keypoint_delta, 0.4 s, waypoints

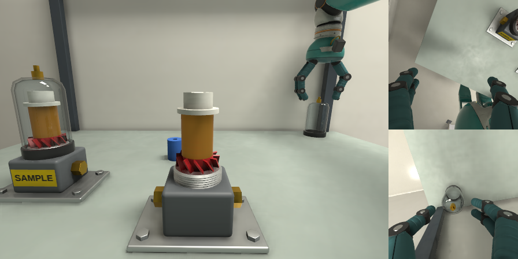R 356 16 547, 1 100 0, -99 1 16, 67, tips 0 -42 145, 12 41 146, -12 42 146. L -309 -18 57, 0 100 0, 91 0 41, 126, tips 0 75 145, 12 -74 147, -12 -74 147. Base. Head -24 12. Camera 135, 0 21 98, 100 0 0

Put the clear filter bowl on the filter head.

R502547501502501499493500500t500500500i500500500m500501500 L500500500 B500500500
